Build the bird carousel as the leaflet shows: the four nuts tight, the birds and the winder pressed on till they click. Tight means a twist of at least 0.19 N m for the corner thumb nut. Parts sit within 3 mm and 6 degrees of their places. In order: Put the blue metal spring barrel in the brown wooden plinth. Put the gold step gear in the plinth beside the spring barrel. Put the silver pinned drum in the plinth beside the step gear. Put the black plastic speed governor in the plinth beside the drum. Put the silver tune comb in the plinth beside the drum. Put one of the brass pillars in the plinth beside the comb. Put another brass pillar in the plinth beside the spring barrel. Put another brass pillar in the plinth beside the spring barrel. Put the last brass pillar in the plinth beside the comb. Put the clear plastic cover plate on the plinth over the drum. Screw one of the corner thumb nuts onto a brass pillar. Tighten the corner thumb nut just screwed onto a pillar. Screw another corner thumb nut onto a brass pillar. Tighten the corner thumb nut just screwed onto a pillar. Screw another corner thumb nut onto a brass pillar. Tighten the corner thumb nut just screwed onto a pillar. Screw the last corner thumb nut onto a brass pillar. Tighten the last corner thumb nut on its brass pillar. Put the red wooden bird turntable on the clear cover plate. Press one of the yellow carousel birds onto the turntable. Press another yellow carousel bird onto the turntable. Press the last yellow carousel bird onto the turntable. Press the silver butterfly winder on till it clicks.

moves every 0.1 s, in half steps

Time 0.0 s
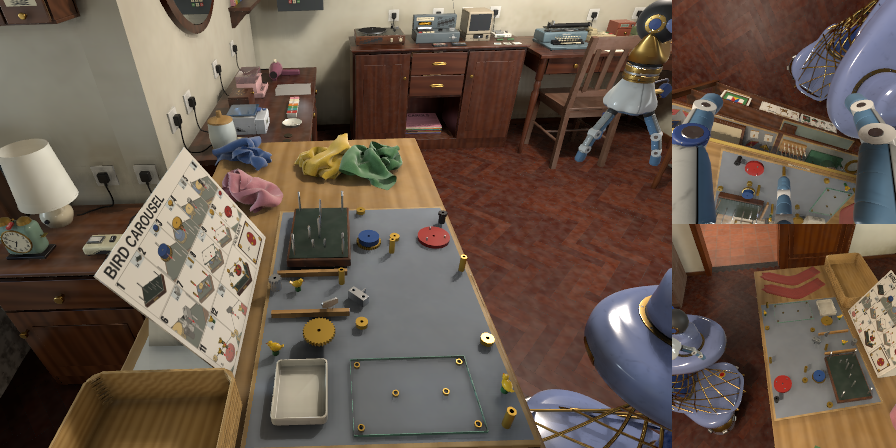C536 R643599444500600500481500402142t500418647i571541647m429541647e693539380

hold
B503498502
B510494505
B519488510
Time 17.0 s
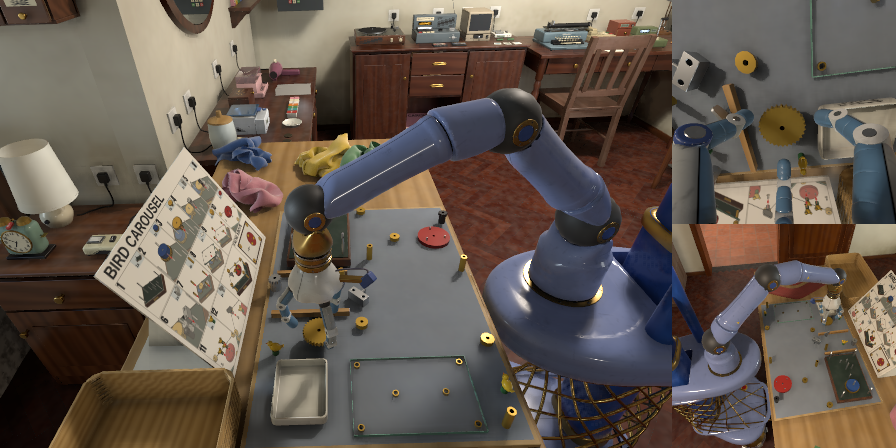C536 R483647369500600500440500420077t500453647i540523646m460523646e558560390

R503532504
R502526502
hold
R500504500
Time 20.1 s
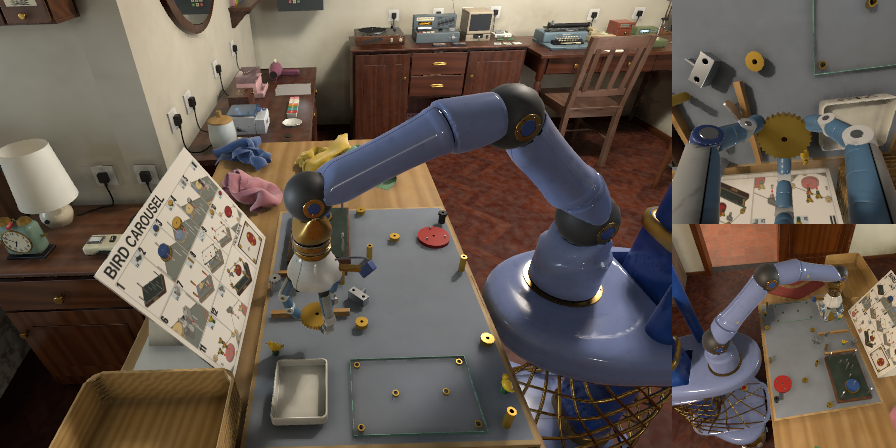C536 R483640372500600500440500420052t500467647i529517646m470518646e560558392

R502444564
R500448589500502500500
R501458605i490495497m511492497
R498468614502502500500
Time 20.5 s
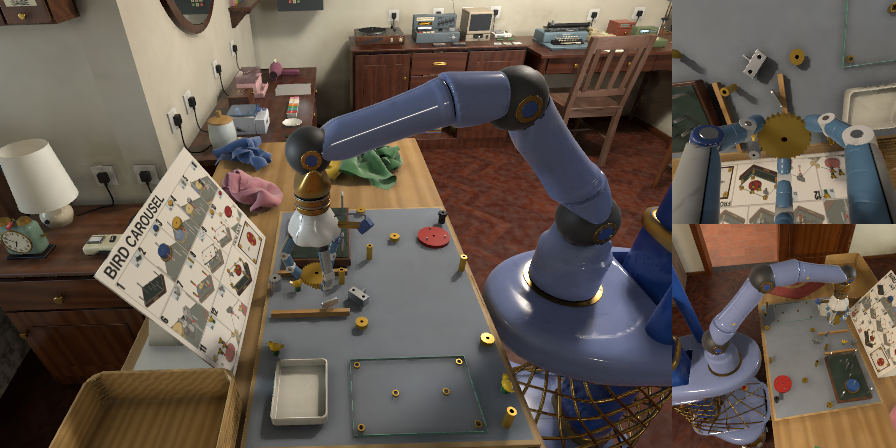C536 R483629390500600500439500421052t500467647i529517646m469518646e563553399

R496474616
R497482618
R497490620500502500500
R499496618
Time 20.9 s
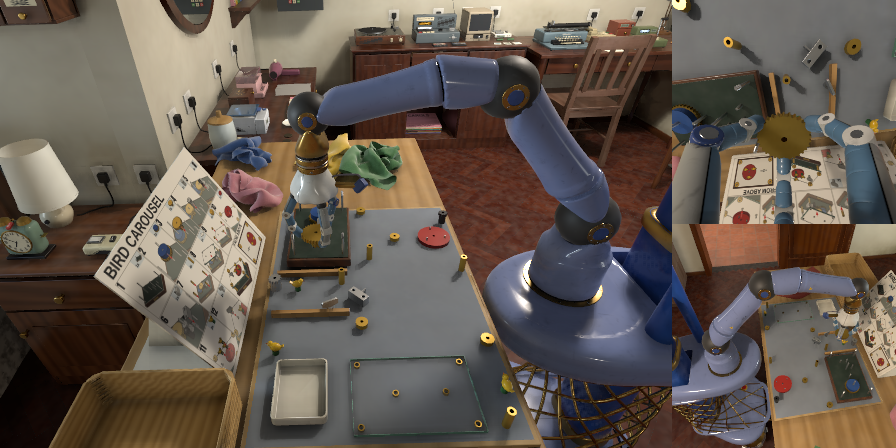C536 R482625415500600500438500421052t500467647i529517646m469518647e563553409

R503498617502502500500
R503502617502502500500
R502510611
R500520603502502500500
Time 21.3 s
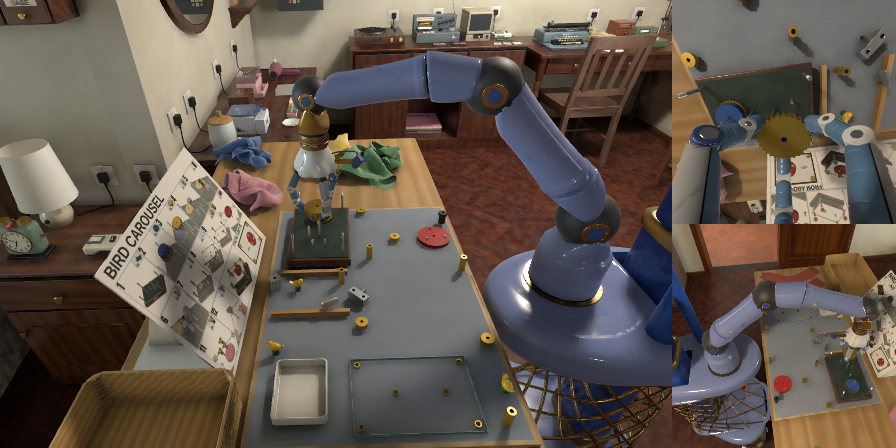C536 R483626440500600500437500422052t500467647i529517646m469518647e561556419

R502526589
R503530554
R502532522500502502500
R499518504
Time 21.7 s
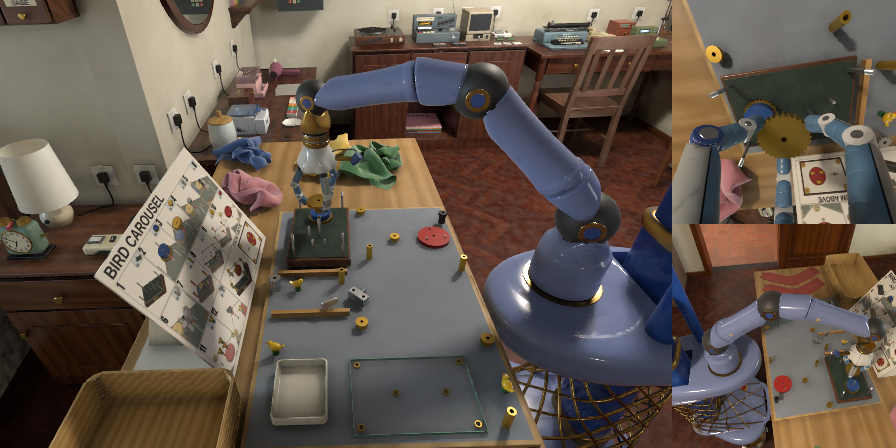C536 R483633453500600500436500423052t500467647i529517646m469517647e559559425

hold
hold
hold
R502500500i491493497m512493496
hold
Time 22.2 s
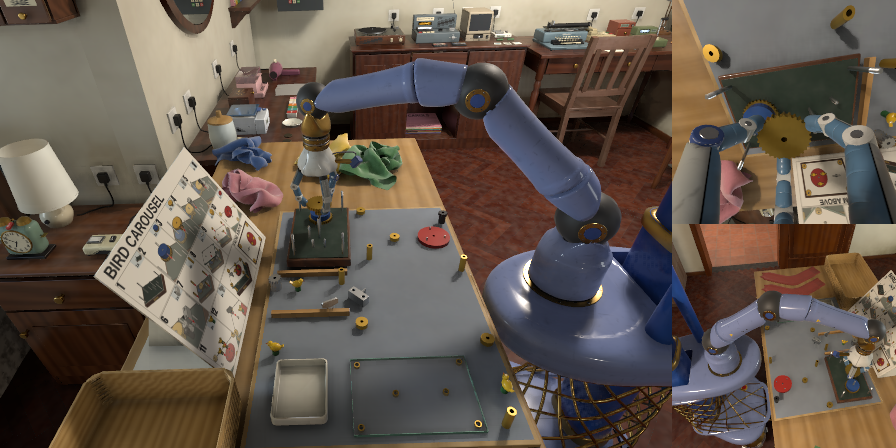C536 R483634454500600501436500423052t500467647i529517646m469518647e559559425

hold
hold
R500500498
R500504498
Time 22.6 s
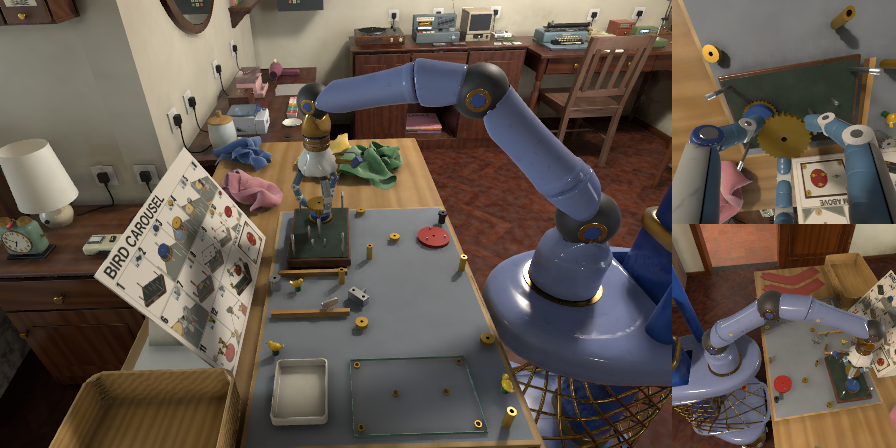C536 R483634453500600501436500423052t500467647i529516646m470518646e559559425

R500508500
R500512500
R500512500
R500510500
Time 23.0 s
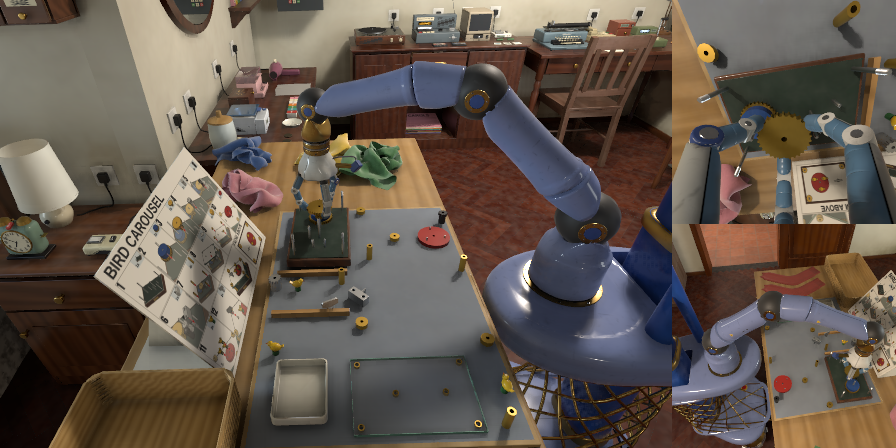C536 R483637453500600501436500423052t500467647i529516646m470518646e558560425

R500506500
Ri490495497
hold
hold
R502510500
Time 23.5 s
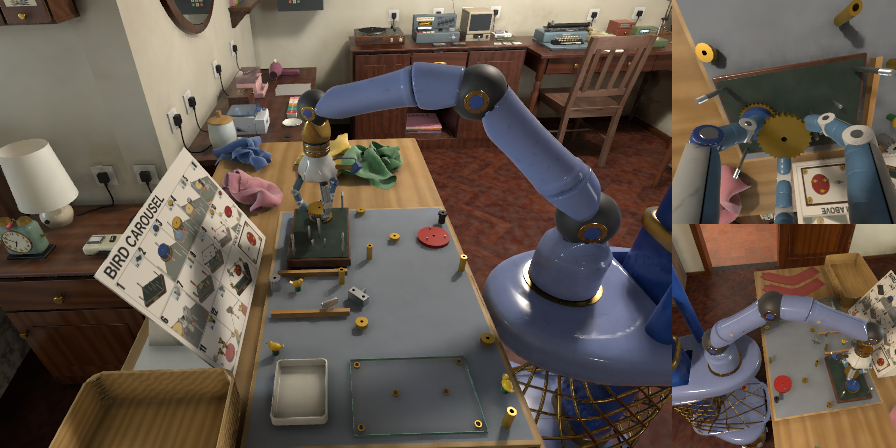C536 R483637453499600501436500423052t500467647i529517646m469518646e558560425

R502522500
R502526500
R502524500
R500518502
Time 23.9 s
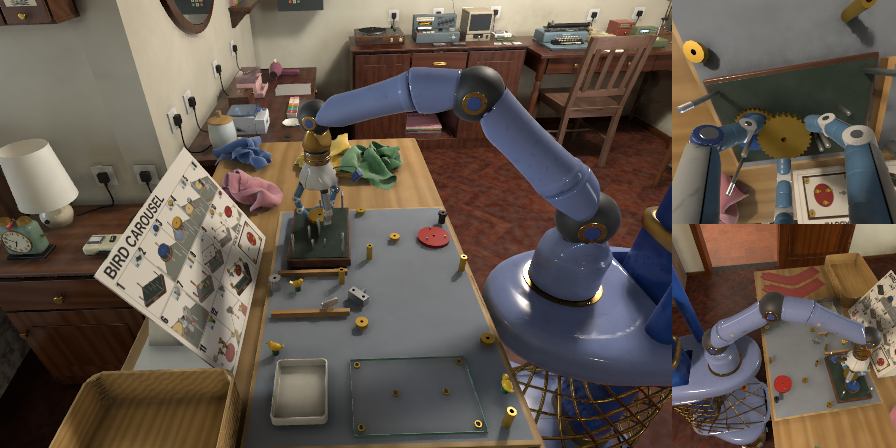C536 R483643453500600501436500423052t500467647i529517646m469518646e557561425

R500512502
hold
hold
R502504500t500505499i495497499m506496499
Rt500499500i500499500m501500500
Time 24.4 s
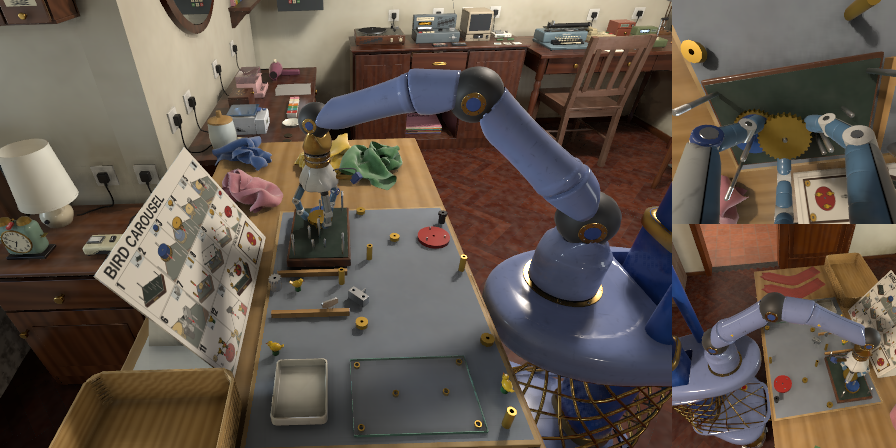C536 R483644454500600501436501423053t500468646i529518646m469519647e557561425

Ri501500500m499500500
Rt500498500i501500500m499500500
Rt500497501i502501500m498500500
R500502500t500496501i502501500m498501500
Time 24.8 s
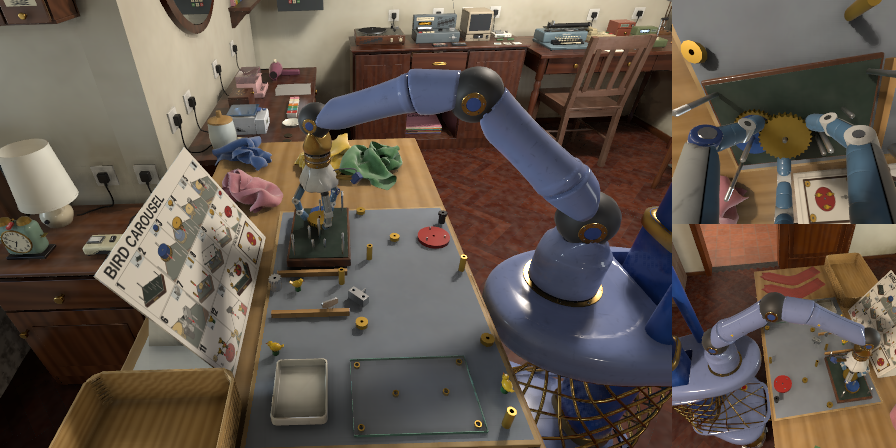C536 R483644454500600501436501423056t500467646i531519647m466520647e557561425

Rt500490501i505503500m495503500
Rt500489501i504502500
Rt500489501m498501500
Rt500491500m501499500
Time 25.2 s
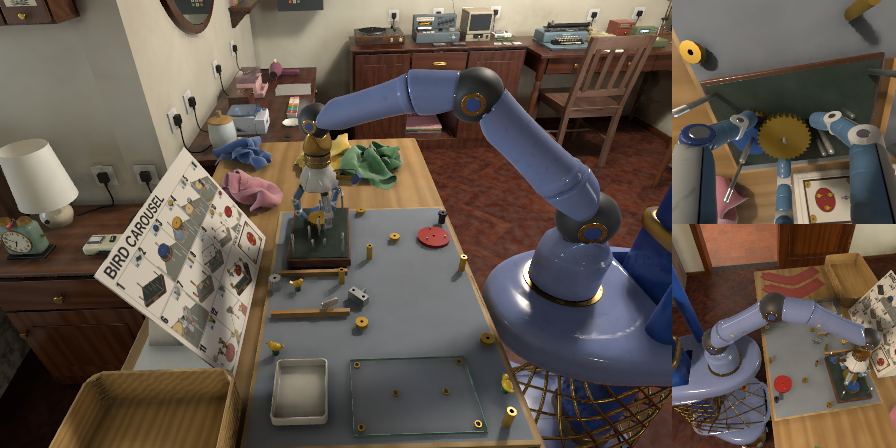C536 R483644454500600501436501423069t500456647i535521647m463522647e557561425

R500492500t500499500i501500500
R500476498t500503500
R500456500
R500440500t500503500
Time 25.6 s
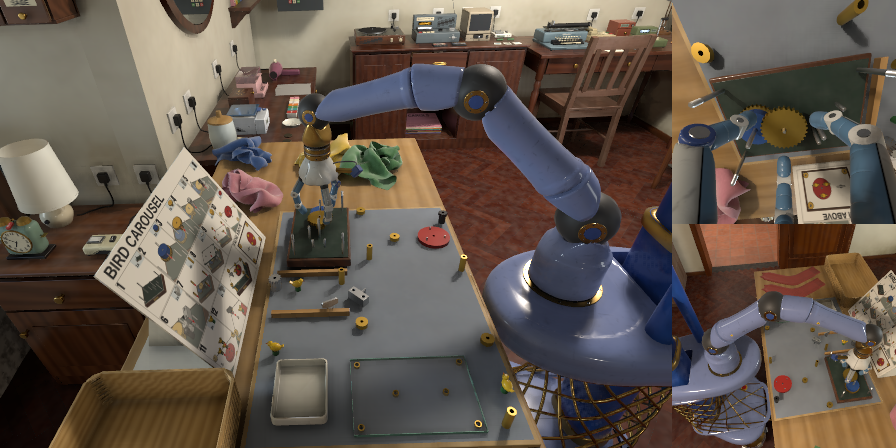C536 R483638453499600501436500423067t500457647i536521647m464521647e558560425

R498440500498500498500
R500456500
R500474502
R500488502
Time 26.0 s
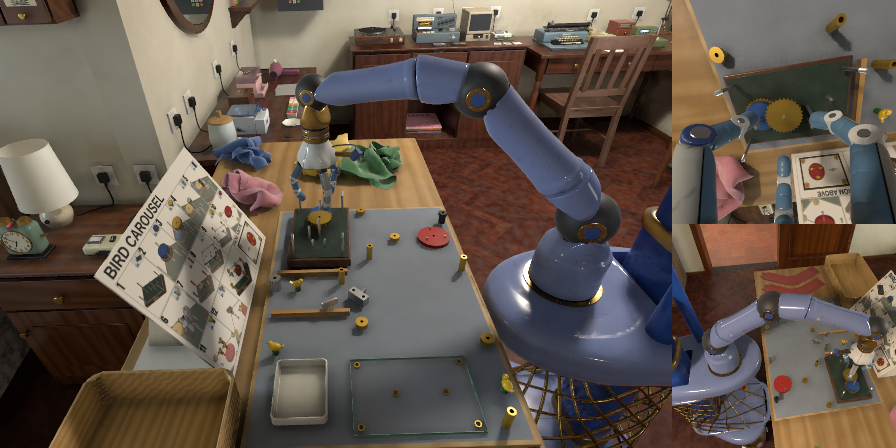C536 R483629454500600500436500423067t500458647i536521647m464521647e559559426

hold
R500500500
hold
R500496500e497494492
R500482500e497482492
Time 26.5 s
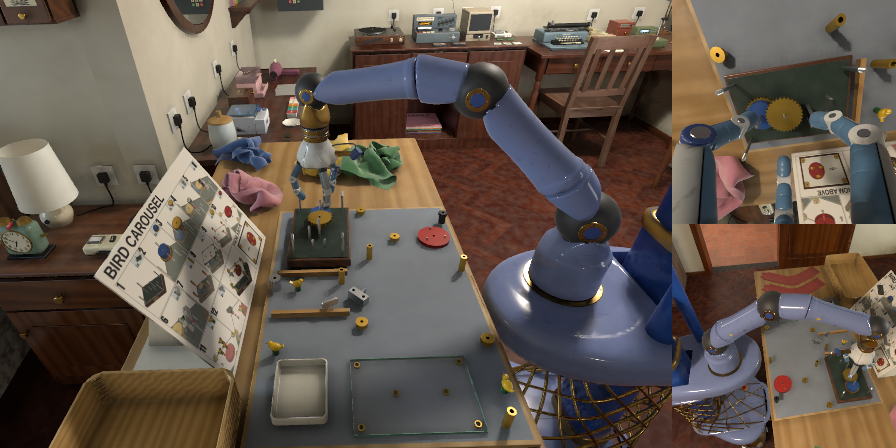C536 R483629454500600500436500423067t500458647i536521647m464521647e559559425

R500466498e500466498
R502454500e502456500
R500450500e502456500
R500452500e500458500
